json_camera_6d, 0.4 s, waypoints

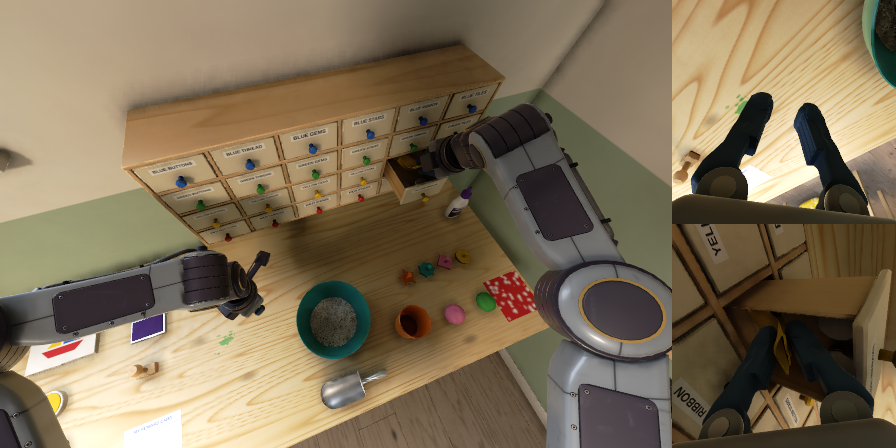R 200 -133 554, -19 -4 98, 28 96 9, 3. L -189 186 564, 0 50 87, 77 55 -32, 18. Base. Head 0 60. Camera 742, 0 -50 -87
{"right": {"position": [0.200, -0.133, 0.554], "rotation": [0.942, -0.291, 0.169, 0.279, 0.956, 0.094], "gripper": 0.003}, "left": {"position": [-0.189, 0.186, 0.564], "rotation": [0.637, -0.668, 0.384, 0.771, 0.553, -0.318], "gripper": 0.018}, "base": [0.000, 0.000, 0.000], "head": [-0.001, 1.047]}

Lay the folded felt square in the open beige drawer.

{"right": {"position": [0.200, -0.134, 0.554], "rotation": [0.939, -0.295, 0.178, 0.286, 0.955, 0.079], "gripper": 0.030}, "left": {"position": [-0.189, 0.186, 0.564], "rotation": [0.637, -0.668, 0.384, 0.771, 0.553, -0.318], "gripper": 0.018}, "base": [0.000, 0.000, 0.000], "head": [-0.003, 1.047]}
